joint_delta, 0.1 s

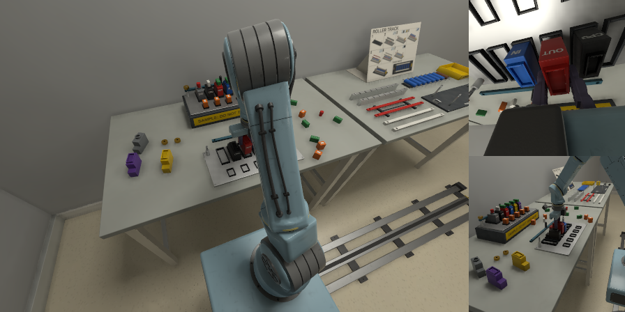R joints -9 28 -26 115 5 47 140, 499 -87 76, 1 -1 -100, 0 100 -1, 29. Torso joints 452. Base. Head -20 50. Camera 12 158 615, 60 -23 -77, -35 -94 0

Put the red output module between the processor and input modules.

R518505518497499500504471 T501
